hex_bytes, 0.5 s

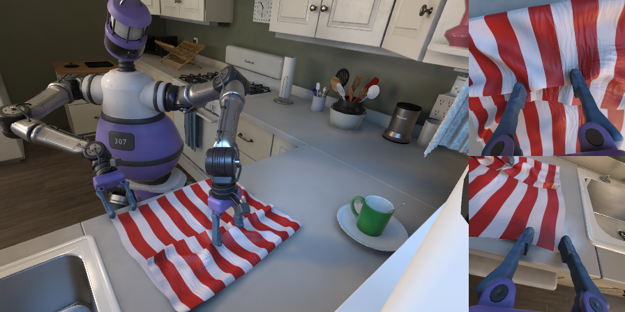R -297 538 597, 56 47 -68, -77 0 -63, 45. L 20 532 524, 14 98 -11, -64 0 -77, 78. Camera 1471, 3 49 87, 100 -7 0

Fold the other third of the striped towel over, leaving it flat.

8008008008008008008B96CB6A25227E57A887C5DB
